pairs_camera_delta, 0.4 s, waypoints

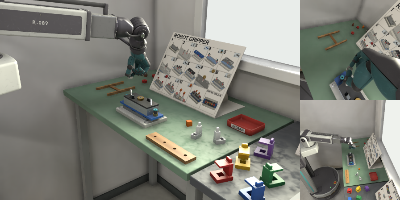R -81 -89 1285, -35 92 19, 39 -5 92, 0, tips 18 34 104, 19 60 105, 7 33 76, -8 30 69, -17 31 61. Base. Camera 529, 0 -93 -38

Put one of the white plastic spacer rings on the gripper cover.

position x=+4 y=+37 z=-34 rotation rx=-1.8 ry=-1.9 rz=-0.2 thumb thumb_x=+0 thumb_y=+3 thumb_z=-3 index index_x=+1 index_y=-4 index_z=-2 middle middle_x=+0 middle_y=+0 middle_z=+0 ring ring_x=+0 ring_y=+0 ring_z=-2 little little_x=+1 little_y=+0 little_z=+1 | base forward=+0 left=+0 turn_left=+0.0
